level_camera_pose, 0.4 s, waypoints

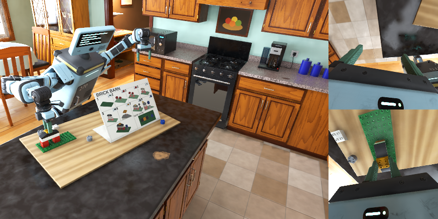R -577 719 1048, 0 100 0, 75 0 -66, 31. L -133 538 1906, 0 100 0, -73 0 -68, 110. Base. Camera 831, 3 47 88, 100 -7 0
R356680512500600500575500434031 L467634726500600500427500432110 B500500500

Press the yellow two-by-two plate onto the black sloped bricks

R356683512500600500575500434000
